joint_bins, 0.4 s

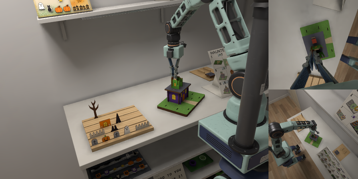R joints -10 24 -13 102 6 54 57, 511 -6 172, 0 0 -100, -89 -45 0, 3. Torso joints 388. Base. Camera -417 626 650, 83 -33 -44, -41 -90 -10

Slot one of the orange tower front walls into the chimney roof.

128 130 128 130 129 123 127 0 128 128 128 128
